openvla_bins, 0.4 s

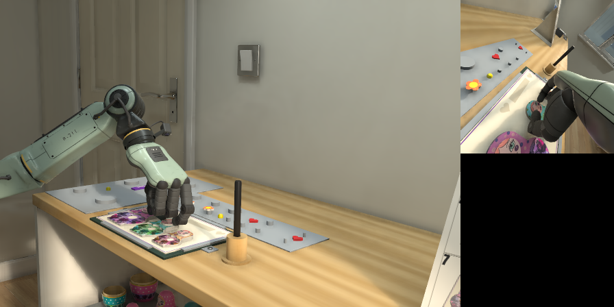R -125 141 1021, -2 98 18, 69 14 -71, 12, tips 22 34 129, 23 78 131, 8 54 76, -13 52 68. Camera 1140, 3 -98 -18

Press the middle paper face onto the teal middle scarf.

128 128 128 128 129 128 0 128 128 128 128 128 128 128 128 128 128 128 128
